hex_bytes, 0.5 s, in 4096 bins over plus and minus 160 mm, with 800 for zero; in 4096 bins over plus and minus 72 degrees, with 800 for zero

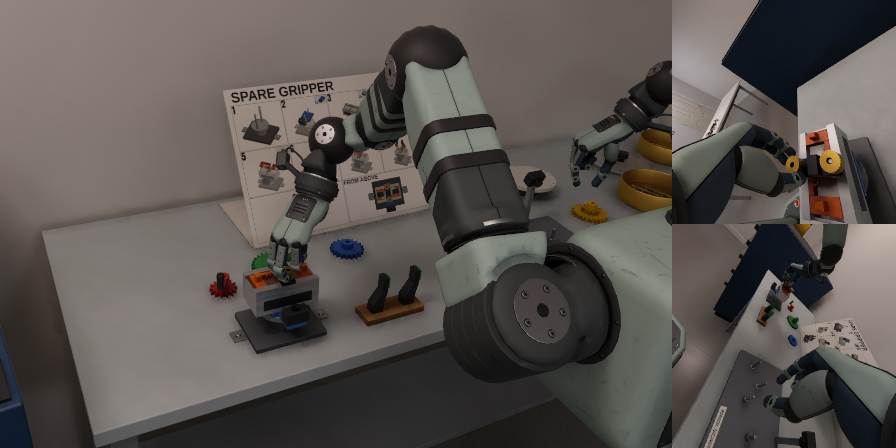R 466 502 1050, 1 100 0, -100 1 -3, 10, tips 12 23 104, 12 56 105, 5 37 62, -8 34 55. L -37 573 838, 1 100 1, 46 -1 89, 19, tips 13 -22 105, 20 -54 105, 5 -54 105, -9 -34 55. Base. Camera 1520, 3 51 86, 100 -6 0

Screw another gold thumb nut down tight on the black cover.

8037FC7FF800800800DF98008008008008008008008008008008008008107F4800802802C93FD88057797DD7F982A7F18008177FC8008007E5800800800
